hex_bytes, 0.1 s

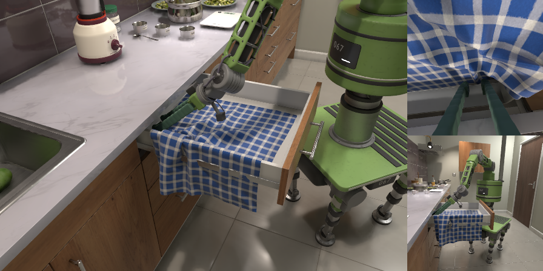R -168 649 918, -69 67 28, -38 0 -93, 40. Camera 1440, -2 61 79, 100 4 0

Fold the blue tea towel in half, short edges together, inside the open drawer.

7FC8007A5800800800B6F
